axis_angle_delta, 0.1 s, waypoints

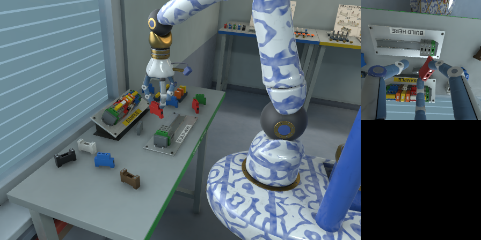R 432 -146 152, 0 0 -100, 53 85 1, 46, tips 0 -37 147, 24 13 148, -26 13 148. Base. Camera 185 648 551, 19 -85 -49, -97 -23 4

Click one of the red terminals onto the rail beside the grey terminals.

position: -1.4 -1.8 -0.9; rotation: 0.00 0.02 1.00 17.0; gripper: 3.2; thumb: 0.0 -0.1 0.0; index: -0.6 0.0 -0.2; middle: 0.6 -0.1 -0.1
base: 0.0 0.0 0.0
